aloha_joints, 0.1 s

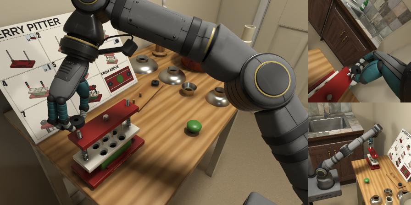R joints 21 49 68 48 -10 93 -70, 511 158 181, -1 0 -100, -17 98 0, 21, tips 14 22 104, 20 57 105, 6 56 105. Torso joints 389. Base. Camera 230 303 456, 45 -64 -62, -79 -61 5
[0.362, 0.853, 1.188, 0.831, -0.177, 1.621, -1.230, 0.26, 0.014, 0.022, 0.104, 0.020, 0.057, 0.105, 0.006, 0.056, 0.105, 0.389, 0.000, 0.000, 0.000]

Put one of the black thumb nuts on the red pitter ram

[0.377, 0.855, 1.188, 0.863, -0.176, 1.598, -1.238, 0.08, 0.015, 0.037, 0.100, 0.019, 0.050, 0.103, 0.005, 0.050, 0.103, 0.389, 0.000, 0.000, 0.000]
